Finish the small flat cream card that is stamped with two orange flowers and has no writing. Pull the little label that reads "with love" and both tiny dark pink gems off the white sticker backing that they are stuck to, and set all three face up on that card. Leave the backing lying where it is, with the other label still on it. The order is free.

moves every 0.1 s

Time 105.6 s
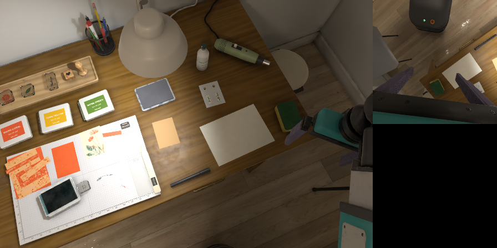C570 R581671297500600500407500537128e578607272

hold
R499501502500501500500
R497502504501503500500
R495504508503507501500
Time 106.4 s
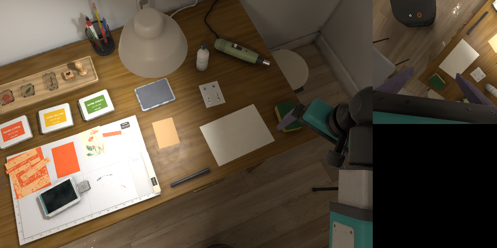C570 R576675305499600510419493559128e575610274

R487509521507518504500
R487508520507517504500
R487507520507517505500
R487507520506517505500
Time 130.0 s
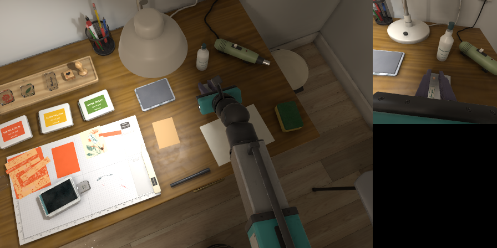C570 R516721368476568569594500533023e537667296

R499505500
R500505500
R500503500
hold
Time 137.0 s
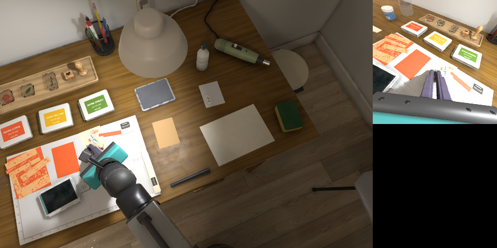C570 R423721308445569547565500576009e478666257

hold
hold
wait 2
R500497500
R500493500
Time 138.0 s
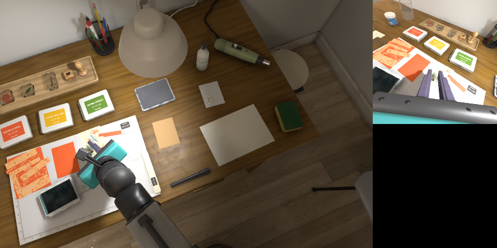C570 R424712307445569547565500576020e479658256

R512469489500500500540
R514473489500500500540
R512480490500500500531
R509488493
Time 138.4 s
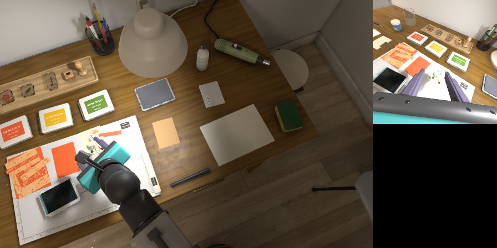C570 R429700302445569547565500576071e484648251

R505493496
hold
hold
hold
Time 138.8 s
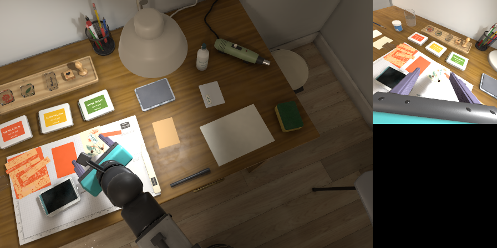C570 R430698301445569547565500576090e485647250

hold
hold
hold
hold
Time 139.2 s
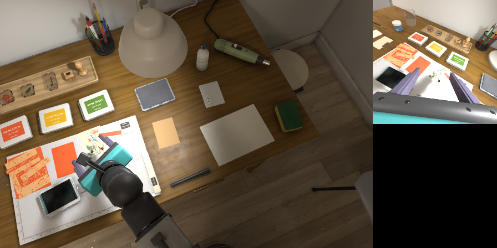C570 R430698301445569547565500576090e485647250

hold
hold
hold
hold
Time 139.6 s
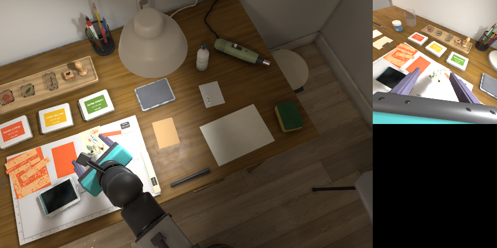C570 R430698301445569547565500576090e485647250

done
